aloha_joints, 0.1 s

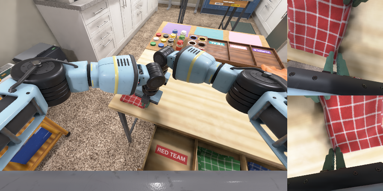R joints 106 12 -89 59 83 -74 -111, 631 -57 781, 6 14 -99, 38 91 15, 6. L joints 112 4 -102 77 81 -83 54, 517 -8 781, 6 14 -99, -38 -91 -15, 10. Torso joints 379. Base. Head 0 53. Camera 199 0 1273, 61 0 -80, 0 -100 0
[1.956, 0.063, -1.785, 1.353, 1.408, -1.448, 0.936, 0.09, 1.847, 0.205, -1.547, 1.026, 1.443, -1.294, -1.931, 0.05, 0.379, 0.000, 0.000, 0.000, 0.000, 0.921]

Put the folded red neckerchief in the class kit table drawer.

[1.952, 0.054, -1.772, 1.347, 1.416, -1.447, 0.945, 0.05, 1.854, 0.212, -1.551, 1.033, 1.445, -1.314, -1.938, 0.01, 0.379, 0.000, 0.000, 0.000, 0.000, 0.921]
